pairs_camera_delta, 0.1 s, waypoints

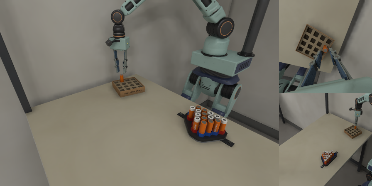R -108 -141 953, 0 87 50, -94 -17 29, 32. Base. Camera 462, 0 -87 -50

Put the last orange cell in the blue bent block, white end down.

position x=+0 y=+11 z=+6 rotation rx=+0.1 ry=+0.0 rz=+0.1 | base forward=-1 left=+0 turn_left=+0.0
